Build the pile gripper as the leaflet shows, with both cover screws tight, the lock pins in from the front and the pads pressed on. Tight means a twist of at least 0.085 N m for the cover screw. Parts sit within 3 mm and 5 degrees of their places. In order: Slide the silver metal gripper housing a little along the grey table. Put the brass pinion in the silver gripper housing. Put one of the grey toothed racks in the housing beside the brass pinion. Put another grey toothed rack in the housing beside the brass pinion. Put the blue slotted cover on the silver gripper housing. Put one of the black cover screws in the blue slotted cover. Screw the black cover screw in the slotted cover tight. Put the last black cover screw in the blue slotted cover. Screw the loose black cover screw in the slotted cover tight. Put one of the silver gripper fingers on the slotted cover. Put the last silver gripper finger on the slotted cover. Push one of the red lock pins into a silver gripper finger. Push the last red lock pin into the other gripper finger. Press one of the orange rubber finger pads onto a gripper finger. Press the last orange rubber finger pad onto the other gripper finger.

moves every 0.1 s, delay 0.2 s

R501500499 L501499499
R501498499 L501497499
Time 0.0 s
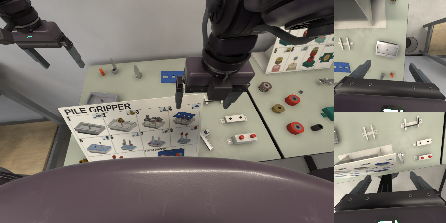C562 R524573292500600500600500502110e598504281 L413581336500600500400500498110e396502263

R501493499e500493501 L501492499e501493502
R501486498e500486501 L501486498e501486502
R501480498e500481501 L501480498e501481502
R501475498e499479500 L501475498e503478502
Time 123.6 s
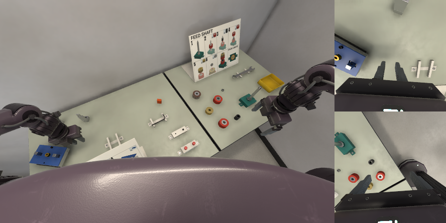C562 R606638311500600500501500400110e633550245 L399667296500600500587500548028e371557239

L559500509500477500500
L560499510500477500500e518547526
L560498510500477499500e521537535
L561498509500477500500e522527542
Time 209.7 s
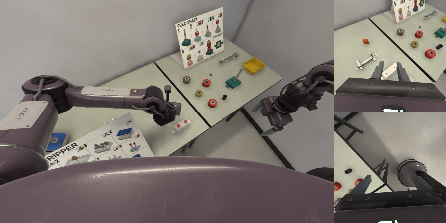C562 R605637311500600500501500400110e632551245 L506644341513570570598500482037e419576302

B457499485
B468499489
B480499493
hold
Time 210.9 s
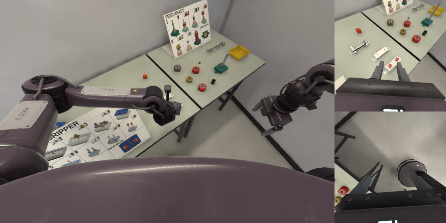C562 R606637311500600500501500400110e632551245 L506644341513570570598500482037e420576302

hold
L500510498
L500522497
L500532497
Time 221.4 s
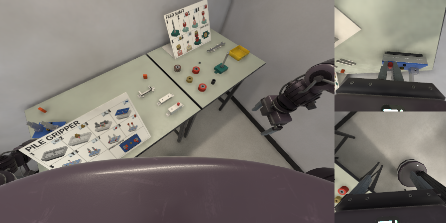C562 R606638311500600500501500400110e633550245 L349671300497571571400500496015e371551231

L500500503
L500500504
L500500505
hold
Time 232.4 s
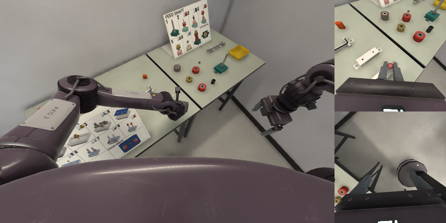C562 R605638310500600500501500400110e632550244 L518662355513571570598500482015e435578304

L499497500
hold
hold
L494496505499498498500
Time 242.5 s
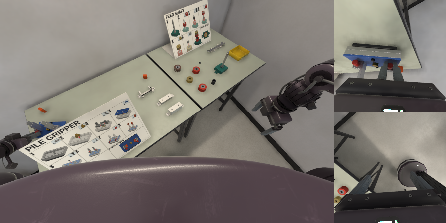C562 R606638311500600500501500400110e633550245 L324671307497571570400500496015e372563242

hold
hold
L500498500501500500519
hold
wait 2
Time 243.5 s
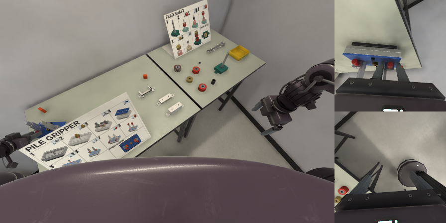C562 R606638311500600500501500400110e633550245 L324671308497570571400500496034e372564242

hold
L501496496
L502493492
L502491489
L501490489498500500503
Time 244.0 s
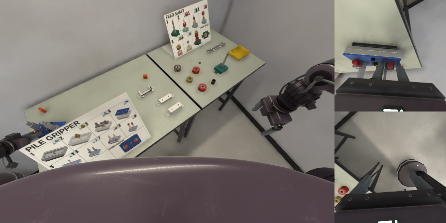C562 R606638311500600500501500400110e633550245 L324671307497570571400500496034e372562241

L499491491491497498500
L500492494485495495500
L501491496481493494500
L500490495479492494500
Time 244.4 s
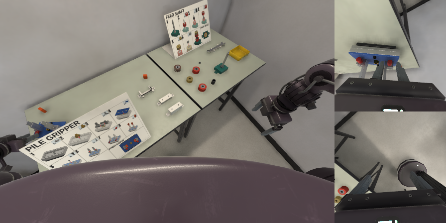C562 R606638311500600500501500400110e633550245 L324667303497576564400502493036e371554235

L500488495479491494500
L500485495478488494500
L499477494477482493500
L499469495478477493500
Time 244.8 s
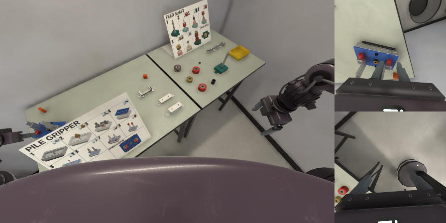C562 R606638311500600500501500400110e633550245 L324663301498592538403507478037e371551234

L502462499484471493500
L506459504490467494500
L508469507492470497500
L509484510492476498500
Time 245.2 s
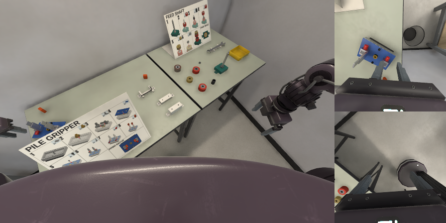C562 R606638311500600500501500400110e633550245 L324648300500599512419507442037e371553240

L507496510493484499500
L505502507495491500500
L502503503497496500500
hold
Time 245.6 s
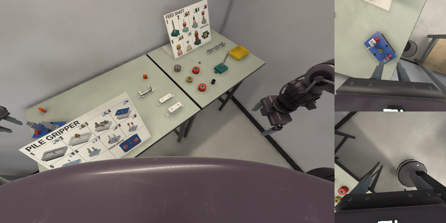C562 R606638311500600500501500400110e633550245 L327642305500600502441501420037e372555249

L501499498
hold
hold
B505501501
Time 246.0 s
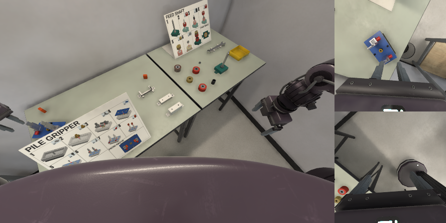C562 R606638311500600500501500400110e633550245 L327643305500600500442500418037e373556251

B513503503
B522505505
B531507506
B538508508
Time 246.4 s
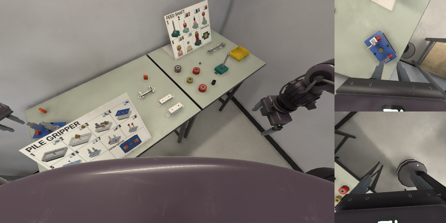C562 R606638312500600500501500400110e632550249 L327643306500600500442500418037e372556254

B543510510
B547511511
B550511511
B549511511
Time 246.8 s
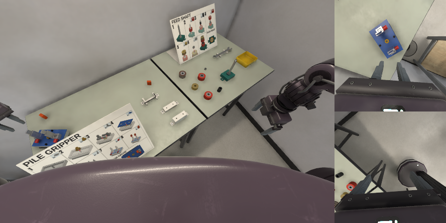C562 R606638311500600500501500400110e632550249 L327643306500600500442500418037e372556254

B548511510
B545511509
B540509509
B533508508
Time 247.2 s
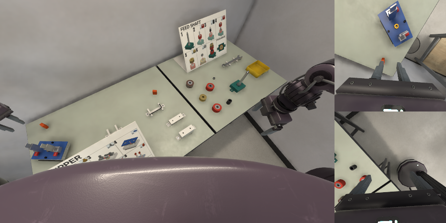C562 R606638310500600500501500400110e633550247 L327643305500600500442500418037e372555252

B526506506
B518504504
B508501502
hold
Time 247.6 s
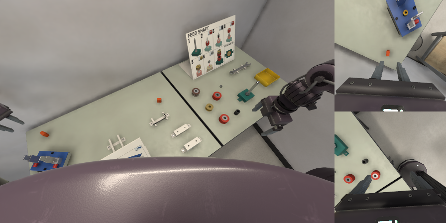C562 R606637310500600500501500400110e634551244 L327643304500600500442500418037e373555249

hold
hold
hold
hold
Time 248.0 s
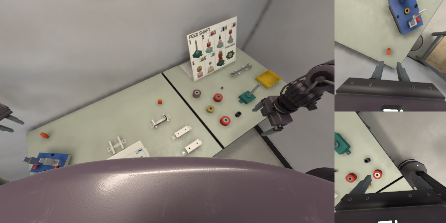C562 R606637310500600500501500400110e633551245 L327643305500600500442500418037e372555251

hold
hold
hold
hold
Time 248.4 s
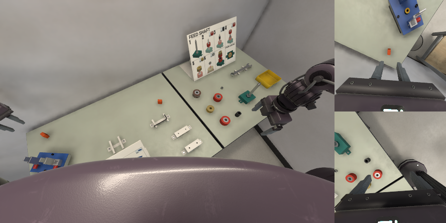C562 R606638310500600500501500400110e633550244 L327643305500600500442500418037e373556250

L501507499
L502518501
L503534502500499500500
L503546501500498500500
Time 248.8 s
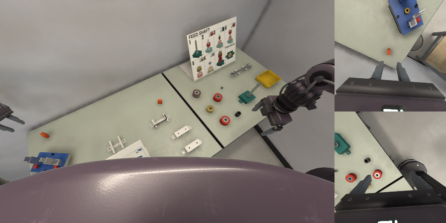C562 R606638311500600500501500400110e633550245 L327646305500600500442500418037e373557252

L503546499
L502538499500499501500
L501525499
L501514500501499501500
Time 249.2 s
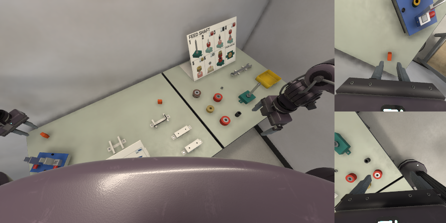C562 R606638311500600500501500400110e633550245 L328665306501600500444500417037e376565259

L501505500
hold
L500499499500500500500
hold
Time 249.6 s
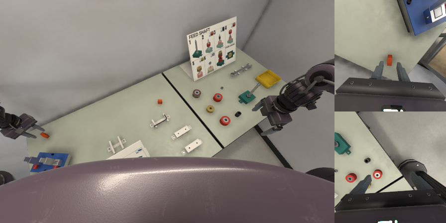C562 R606638311500600500501500400110e633550245 L328671306500600500445500417037e377568260

hold
hold
hold
L503505498
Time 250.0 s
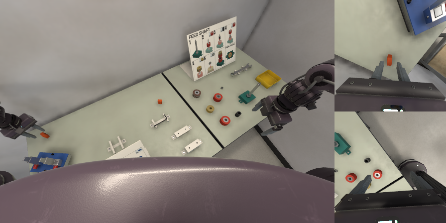C562 R606638311500600500501500400110e633550245 L328671306500600500445500417037e378568261

L504511498
L503515500
L501516500
L502513500
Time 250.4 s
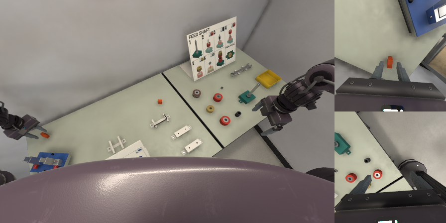C562 R606638311500600500501500400110e633550245 L328675306500600500445500417037e379571263

L501508499
L501503498
L501500498
hold
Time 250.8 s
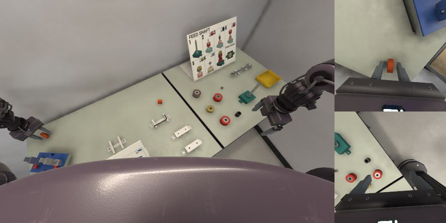C562 R606638310500600500501500400110e633550245 L329679306500600500445500417037e382575266

L502499499500500500464
hold
hold
hold
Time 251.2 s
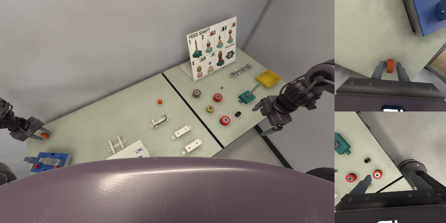C562 R606638311500600500501500400110e633550245 L329680306500600500445500417037e382575267

hold
hold
L501498499
L501494499
L501489499
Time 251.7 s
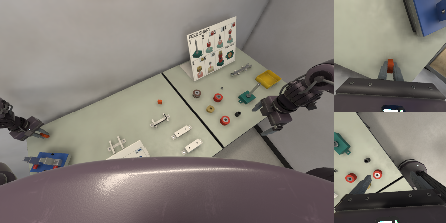C562 R606638311500600500501500400110e633550245 L329680306500600500445500417014e382575267

L501482499
L501477499
L501478498
L501483497
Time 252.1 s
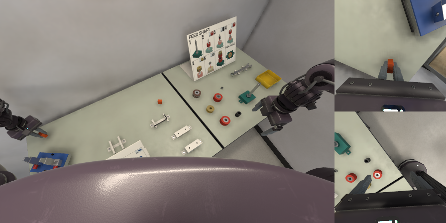C562 R606638310500600500501500400110e633550245 L329674307500600500445500417014e378570262

L502490498
hold
hold
hold
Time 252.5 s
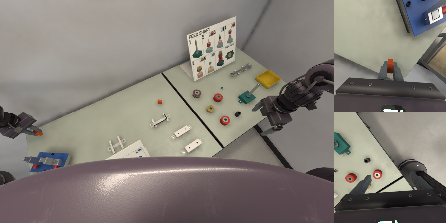C562 R606638311500600500501500400110e633550245 L329668306500600500445500417014e376567259

L501490498500504500500
L503480496500510500500
L508466487500519500500
L513457477501527500500
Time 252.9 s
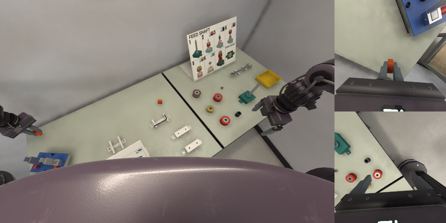C562 R606638310500600500501500400110e633550245 L329666306500600500441500419014e375564256

L517458465501531499500
L521465456500533499500
L525473450499533500500e502470445
L527479450499531500500e507476448
